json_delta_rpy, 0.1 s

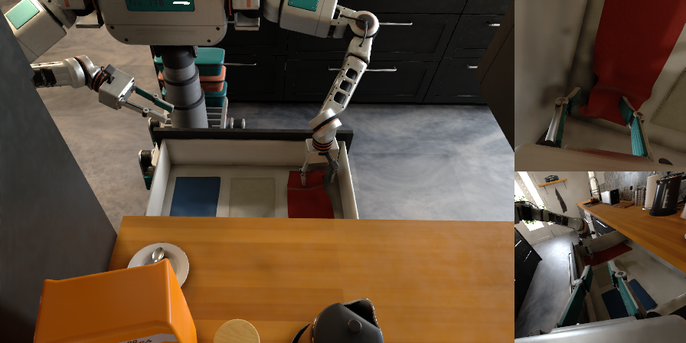R 431 31 1036, 23 90 -36, 97 -26 -2, 36. L 445 523 744, 1 4 -100, 12 -99 -4, 84. Camera 1275 317 1791, -63 -1 -77, -1 100 0

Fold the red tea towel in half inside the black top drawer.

{"left": {"position": {"x": 0.4, "y": 0.2, "z": 2.4}, "rotation": {"roll": 0.5, "pitch": -1.5, "yaw": 6.8}, "grip": 0.63}}
